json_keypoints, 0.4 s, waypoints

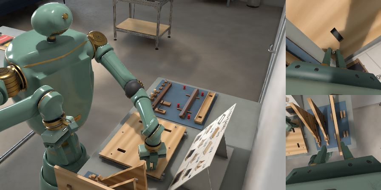R 472 -279 314, 26 5 -97, 27 -96 2, 45. L 569 52 49, 0 0 -100, 66 75 0, 16. Base. Camera 1084 -680 1037, -51 65 -56, 78 63 2
{"right": {"points": [440.8, -285.2, 430.3, 463.0, -247.9, 313.8, 480.3, -310.5, 315.2]}, "left": {"points": [569.0, 51.9, 168.9, 581.1, 64.9, 48.8, 557.7, 38.1, 48.9]}, "base": [0.0, 0.0, 0.000]}

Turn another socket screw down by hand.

{"right": {"points": [440.9, -285.2, 430.3, 463.1, -248.0, 313.8, 480.4, -310.5, 315.2]}, "left": {"points": [569.5, 51.7, 169.3, 578.5, 66.9, 49.3, 561.1, 35.9, 49.3]}, "base": [0.1, -0.1, 0.000]}
